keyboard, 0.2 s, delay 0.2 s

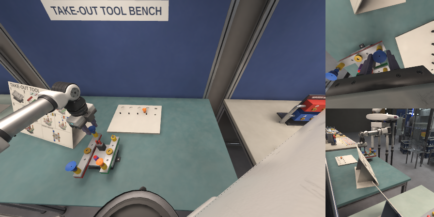R -347 488 359, 0 100 0, 24 0 97, 38. Base. Camera 628, 0 70 72, 100 0 0

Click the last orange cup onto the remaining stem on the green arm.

> r4 z12
